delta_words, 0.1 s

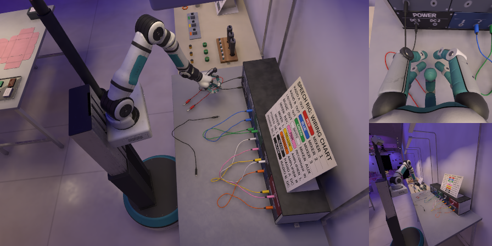R 44 1227 1021, 67 74 5, -55 54 -64, 27, tips 0 -24 147, 23 -8 147, 11 15 146, 12 -17 93, -18 -5 147. Base. Camera 2225, -11 84 53, 99 13 0

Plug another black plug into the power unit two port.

R left 34 down 9 near 38 tipaway 0 close 1t500500500i500500500m500499500r500500500l500500500 B500500500
